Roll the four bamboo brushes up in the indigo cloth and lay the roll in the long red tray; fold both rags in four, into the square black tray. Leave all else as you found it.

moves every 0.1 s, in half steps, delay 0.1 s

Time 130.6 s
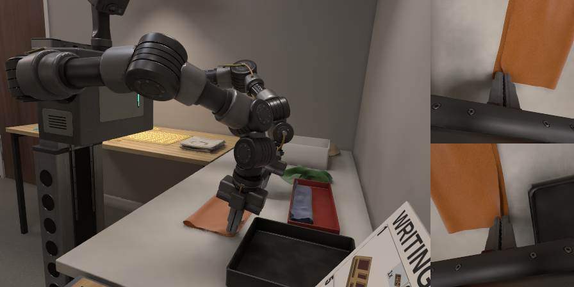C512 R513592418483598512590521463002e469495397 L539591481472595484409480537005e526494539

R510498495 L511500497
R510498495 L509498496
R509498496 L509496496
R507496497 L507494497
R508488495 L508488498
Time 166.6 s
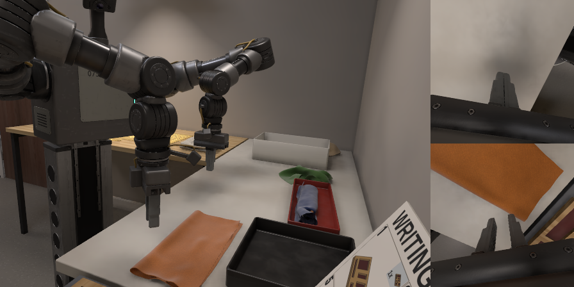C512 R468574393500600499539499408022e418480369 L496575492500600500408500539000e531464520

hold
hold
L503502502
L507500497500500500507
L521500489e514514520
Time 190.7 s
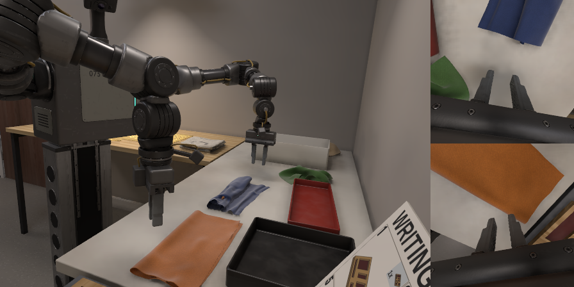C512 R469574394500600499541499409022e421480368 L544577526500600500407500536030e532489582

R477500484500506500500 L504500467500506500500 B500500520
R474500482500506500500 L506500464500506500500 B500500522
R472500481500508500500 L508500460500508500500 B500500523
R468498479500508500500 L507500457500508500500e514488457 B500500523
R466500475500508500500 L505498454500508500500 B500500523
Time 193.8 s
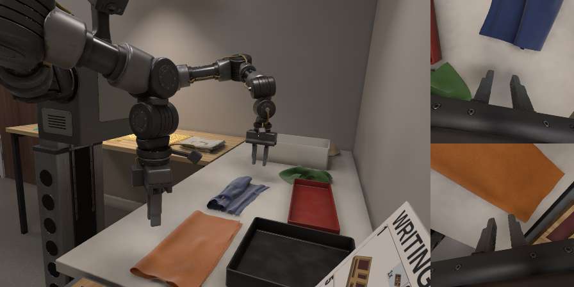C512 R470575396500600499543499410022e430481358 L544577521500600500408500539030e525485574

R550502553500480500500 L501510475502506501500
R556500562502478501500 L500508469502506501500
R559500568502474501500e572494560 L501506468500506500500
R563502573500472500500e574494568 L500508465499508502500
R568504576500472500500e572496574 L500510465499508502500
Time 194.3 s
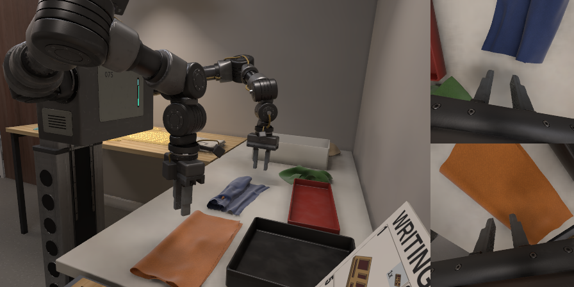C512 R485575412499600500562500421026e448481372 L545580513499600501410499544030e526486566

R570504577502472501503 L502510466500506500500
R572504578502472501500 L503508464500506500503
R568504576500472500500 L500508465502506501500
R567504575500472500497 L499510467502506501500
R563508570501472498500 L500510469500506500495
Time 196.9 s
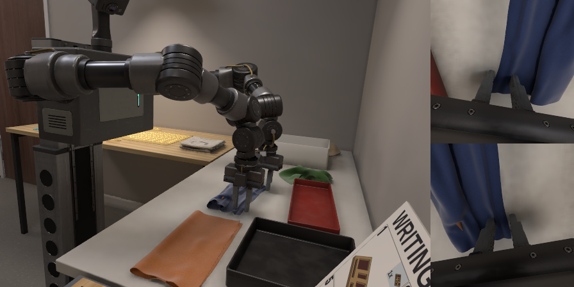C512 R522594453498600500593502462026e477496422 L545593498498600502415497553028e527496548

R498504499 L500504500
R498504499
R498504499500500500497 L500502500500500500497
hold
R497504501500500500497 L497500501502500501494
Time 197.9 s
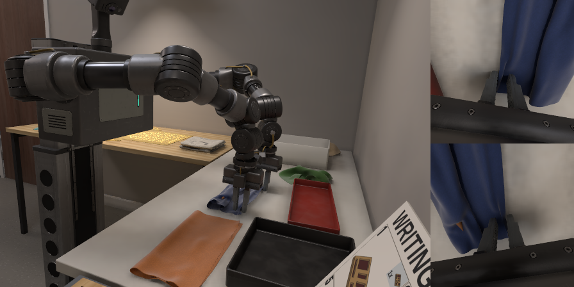C512 R521594453497600501592503462013e477497421 L544593499497600502416496553014e527496548

R495504501501500503497 L496500500501500503496
R495504501 L497500501501500503500
R495502501501500503497 L496500502502500504497
R492502502501500505500 L496500502502500504500
R495502501 L496502502502500504503
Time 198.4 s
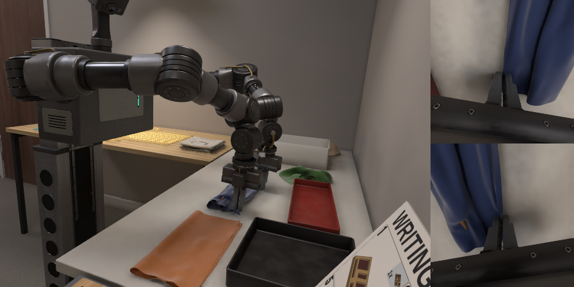C512 R519594454494600502592506462004e477497421 L543593499494600504416493553004e527496548

R497502501501500503500
hold
hold
R497502501502500501495 L500500500500500500495
hold
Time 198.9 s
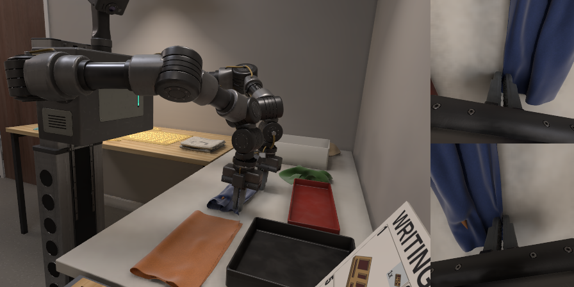C512 R519594454494600503592507462005e477497421 L543593499493600504416492553003e527496547

hold
hold
hold
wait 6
R500494500 L497492501e498486499
R497486501498500499500 L495484501501498498500
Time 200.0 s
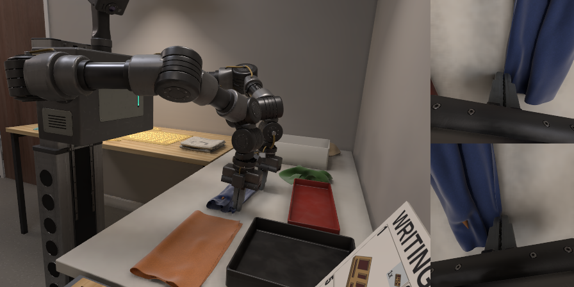C512 R519594454493600503592507462002e477497421 L543593499493600504416492553002e527495547

R496478500 L492476502499496497500
R495472501499500497500 L492472502499494497500
R497470501499500497500 L492470502498494499500
R497468501 L492470502498494499500
R496470502499500497500e497472498 L491470504499494497500
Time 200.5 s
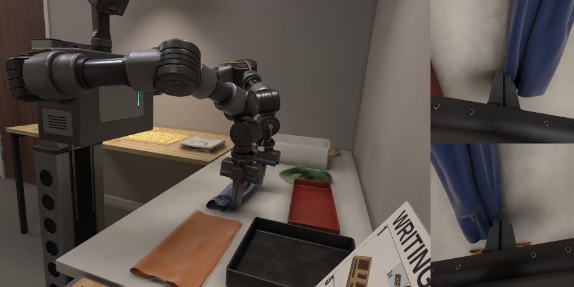C512 R518587454495600502592505462002e476492419 L541587500495600503413494550002e527490551

R493472503 L488472504499494497500
R492472502498500496500 L488472504499492497500
R491474504 L488474504499492497500
R491474504499500497500 L485474505499494497500
R490474505499500497500 L482476506498494499500
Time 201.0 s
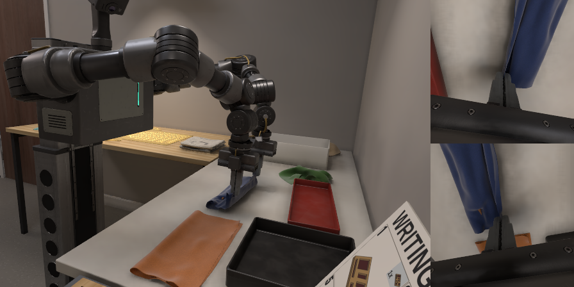C512 R516580455498600501592502462002e474485417 L538579501498600502410497544002e526485555

R485474505 L482474506498494499500
R482474506498500499500 L481474508498494499500
R482476506499500497500 L480476509499494497500
R482478506 L480478509499496497500
R482478506 L479480508498496499500e493476515
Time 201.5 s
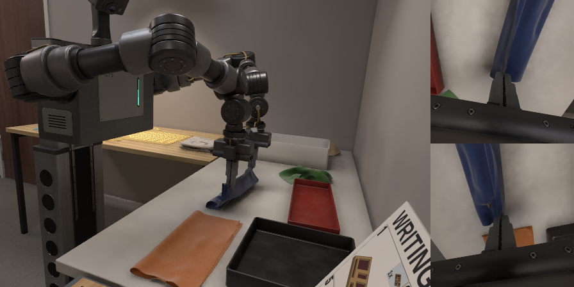C512 R513574457500600500592500462002e473481415 L533573503500600501408499539002e526482560

R481482505498500499500 L479480508e493474512
R481486505 L479482508e493476508
R481486508 L480484506e493476508
R483486509 L479486508
R481486508 L478488510
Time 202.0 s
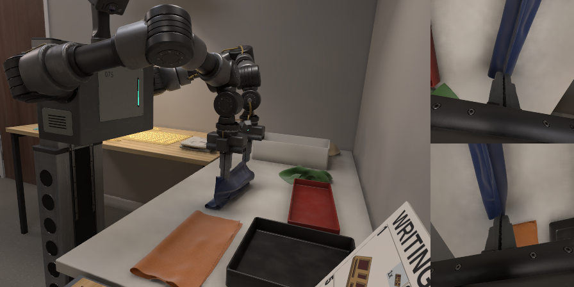C512 R508569458501600499592499462002e472477414 L528568505500600500408500538002e524475562

R481486508 L478488510
R481488508 L479488508
R481490508 L479488508
R481490508 L479490508
R481490508 L481492508
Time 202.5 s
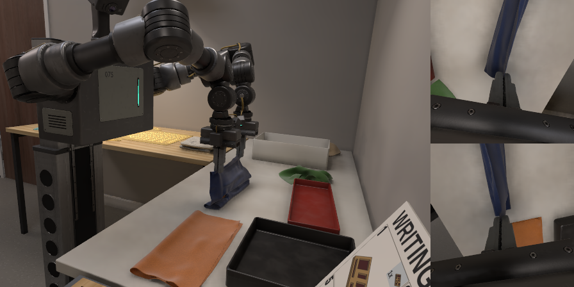C512 R503566460501600499592499462002e471475413 L522565507500600500408500538002e523473565

R484490507e496486500 L484492507
R487494506 L487494506
R491496504 L490496505
R495498501
hold
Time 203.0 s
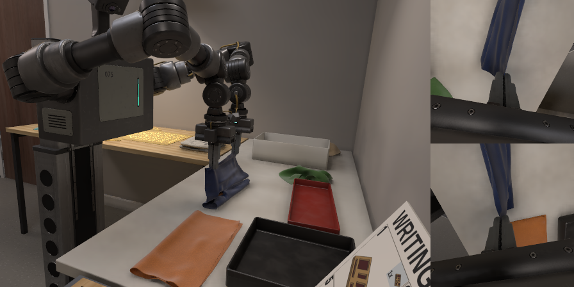C512 R500564462501600499592499462002e470473413 L519564509500600500408500538002e523472566

hold
hold
hold
hold
hold
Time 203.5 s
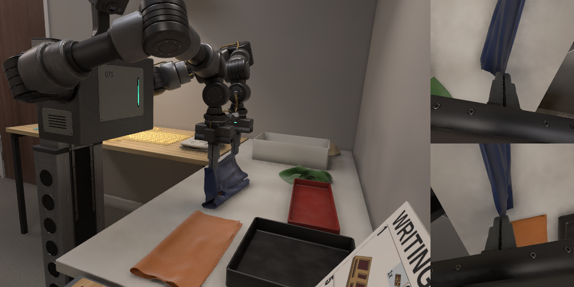C512 R500564462501600499592499462002e470473413 L519564509500600500408500538002e523472566

hold
hold
hold
R493502503 L493502503
R487506506 L487504506
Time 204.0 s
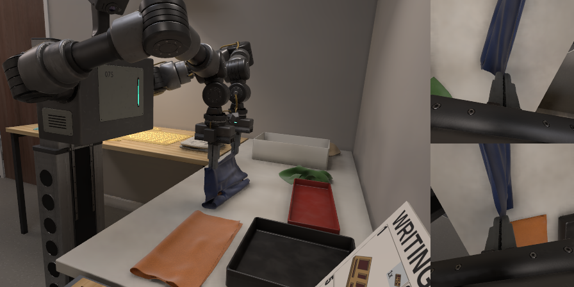C512 R499564462501600499592499462002e470473413 L518564509500600500408500538002e523473566

R481508508502500501500 L481506508
R479508508 L479506508
R476508509501500503500 L476508509502500501500
R476510509 L476510509
R475512511 L475512511501500503500
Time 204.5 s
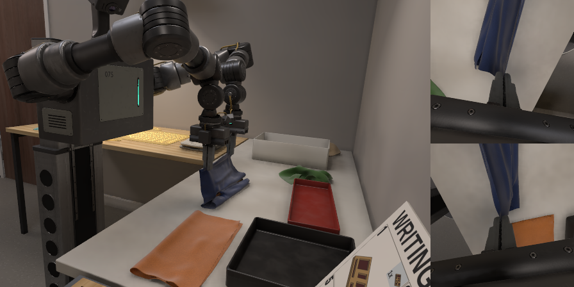C512 R494566464500600500592500462002e470475412 L513566511500600501408499538002e523474567

R474512512 L473512510
R474512512501500503500 L473512510501500503500
R475514511 L476512509
R479516508501500503500 L478514510e499500497
R479518508 L478518510501500503500e501504498
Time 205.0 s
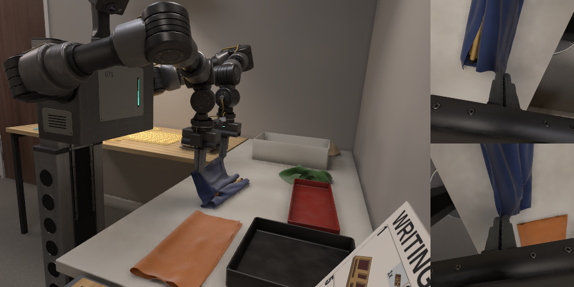C512 R488570467498600500592502462002e472478413 L507569514498600501408497538002e523475567

R476520509502500501500 L478520510e504514498
R474522508 L478524510
R477524507501500503500 L479524508
R478524510 L477526507502498501500
R479522511 L479522508
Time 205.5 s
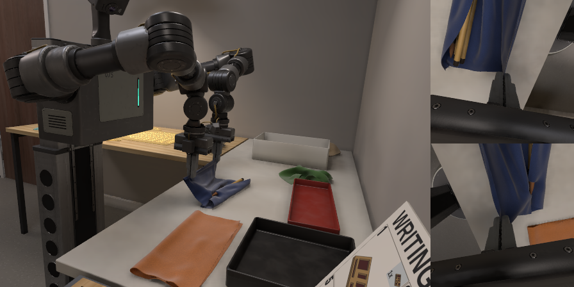C512 R482576469497600501592504462002e473483414 L501575516497600502408496538002e525480566

R480520509 L481520508501500503500
R484516507502500501500 L485516505
R490512505 L488512504
R495506501e501500503 L493506503
R497502501
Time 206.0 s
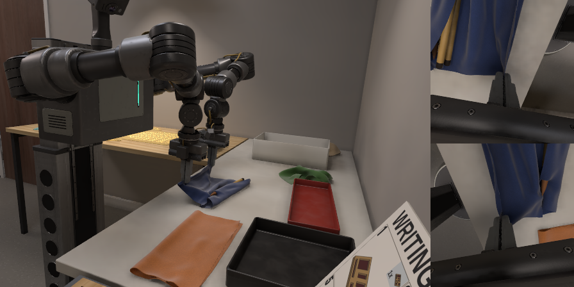C512 R478580471496600502592504462002e474486415 L497579518495600502408495538002e526483565

hold
hold
L500500500
hold
R500504500 L496506502
R498510499 L492514505502500501500
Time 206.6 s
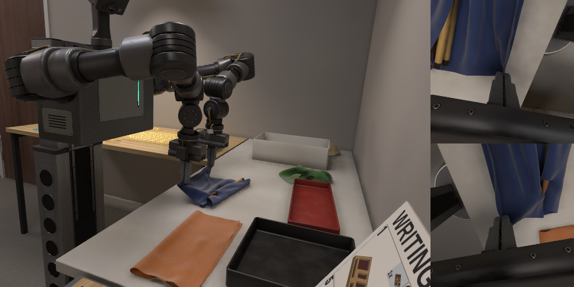C512 R478580471496600502592504462002e474486415 L497580518495600502408495538002e526484565

R498516499 L488522504501500503500
R498518499 L486526503501500503500
R497520501 L487528506501500503500
R496520502 L485530510502500504500
R497520501 L485528510
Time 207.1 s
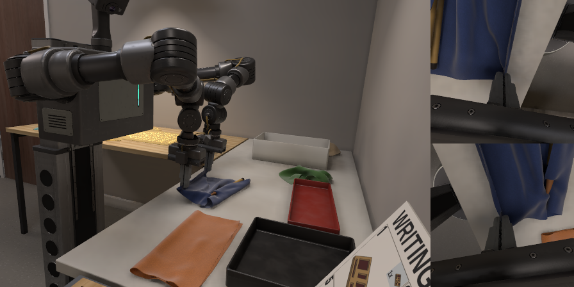C512 R477585471496600502592505462002e475490415 L494586519493600503408492538002e527490564

R498518499 L485524510501500503500
R498516499 L486518508501500503500
R497512501 L487514506501500503515
L488508504502500501508
R500502500 L488502504500500500517
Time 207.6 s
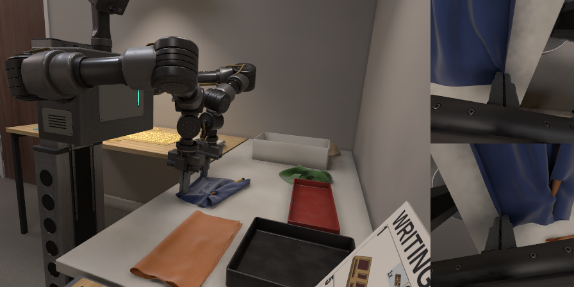C512 R477589471496600502592504462002e475493416 L490591521491599504408490538009e528495563

R500500500 L489498503
L491498504
L495492501501500498500
L496484500e499476490
L497472498499500497500
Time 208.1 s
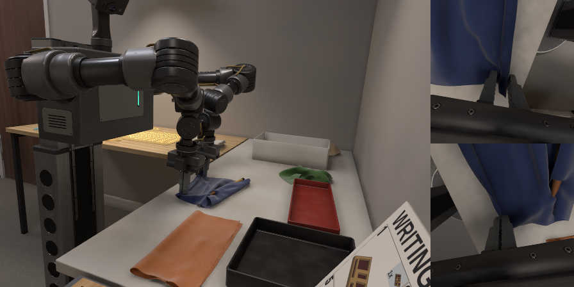C512 R477589471496600502592504462002e475493416 L488590522491600504408490538020e528493562

L497464498
L498466499499500497500
L497472501499500497505
L501480498
L510488495498500499500
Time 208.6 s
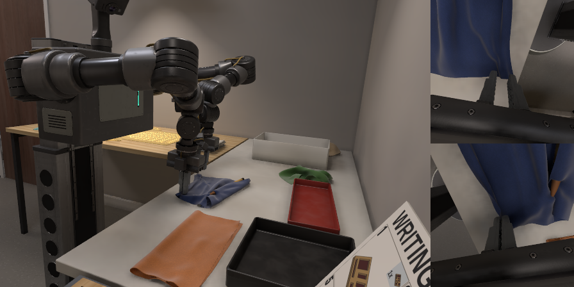C512 R477589471496600502592504462002e475493416 L487582522494600503408493538020e526486562

L522492490499500497497
L532494486499500497500
L541496483499500497500
L548496478498500496500
L555498475
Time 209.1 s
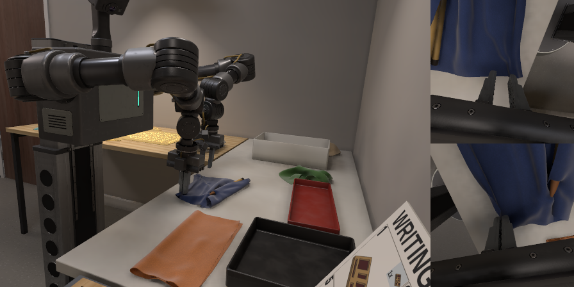C512 R477589471496600502592504462002e475493416 L495581518496600502408495538022e526484564

L560498473499500497500
L563498473499500497500e499494497
L564496471498500496506e499494495
L563496473e500498493
L562498474498500496503e499498490
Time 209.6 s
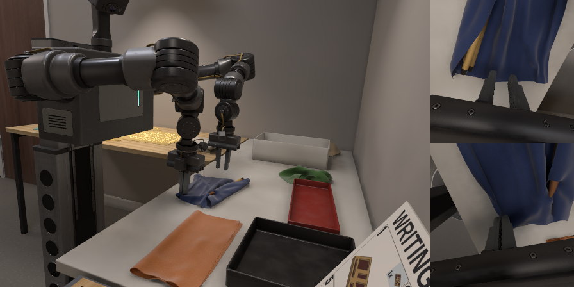C512 R477589471496600502592504462002e475493416 L511580511498600501408498538022e526484564

L557500476e500498488
L550498479499500497500
L539498482499500497500
L532498486
L520500491
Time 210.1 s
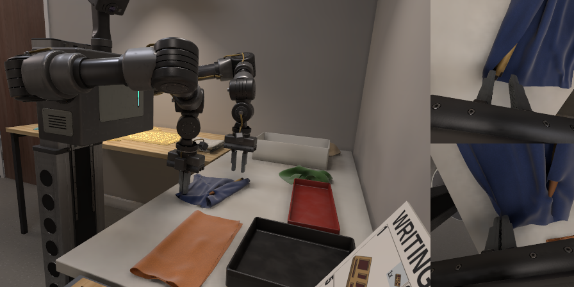C512 R477589471496600502592504462002e475493416 L524580506500600500408499538025e526484561

L508500498
hold
hold
L499504502501506498500
L499508502500512500503
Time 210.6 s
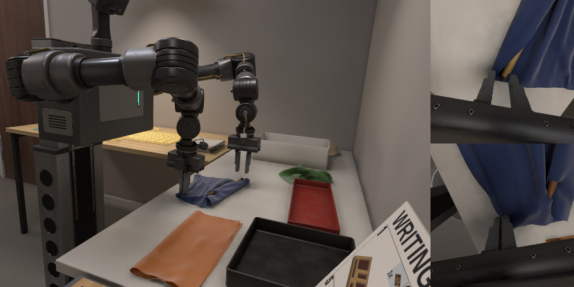C512 R477589471496600502592504462002e475493416 L526580505500600500408500538025e526484560

L497512505500518500500
L498514508500520500495
L497518510500522500500
L498518508500522500494
L499518506500518500500
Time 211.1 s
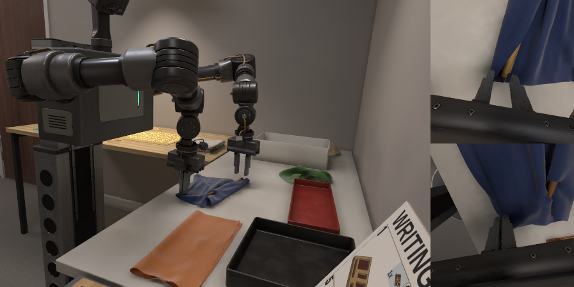C512 R477589471496600502592504462002e475493416 L526584507500600500416500554022e526486561

L500516504500514500500
L499516502
L497514501
L498512499
L500510500
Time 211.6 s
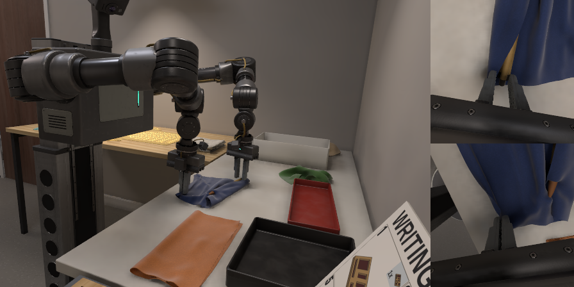C512 R477589471496600502592504462002e475493416 L525588508500600500421500561022e527489561

hold
L500502500
L500500500500500500489
hold
hold
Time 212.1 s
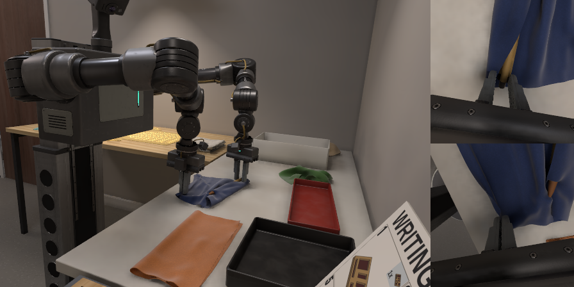C512 R477589471496600502592504462002e475493416 L525589508500600500420500561017e527490561

hold
L500500500500500500494
L500500500500500500494
L500500500500500500494
hold
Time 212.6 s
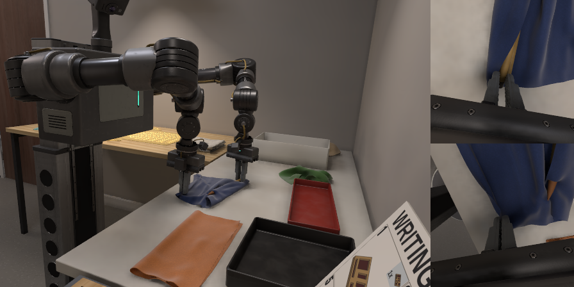C512 R477589471496600502592504462002e475493416 L525589508500600500420500561011e527490561

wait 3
L502498504
L506496506
L508496510
L509496512
L509496512
L511498513
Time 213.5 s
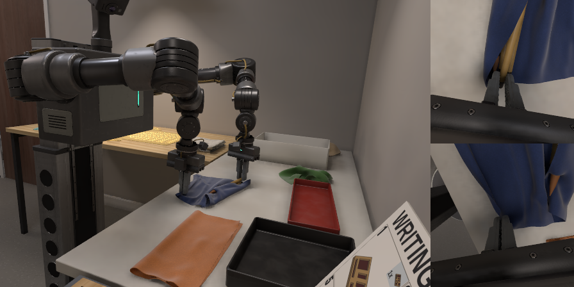C512 R477589471496600502592504462002e475493416 L527588510500600500421500561011e527489564

L511498513
L512498514
L511500513
L511500513
L510500515e498492515
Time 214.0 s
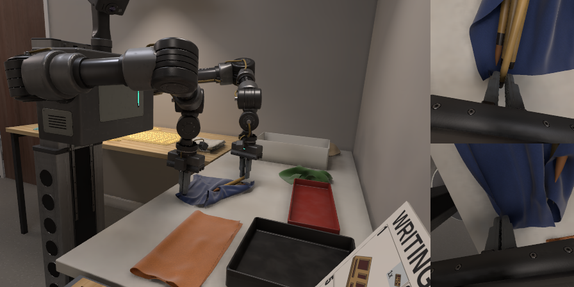C512 R477589471496600502592504462002e475493416 L530588513500600500421500561011e527489567

L510498515
L509498512
L508498510
L506498509
L505498508
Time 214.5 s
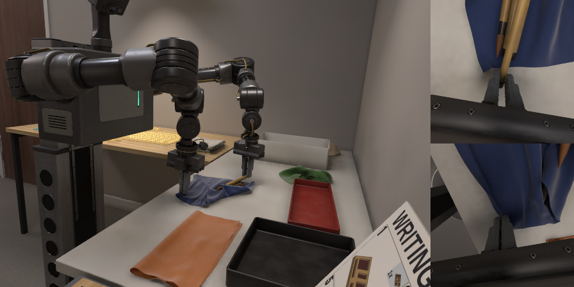C512 R477589471496600502592504462002e475493416 L533588517500600500421500561011e526488570

hold
L502500501
hold
hold
hold
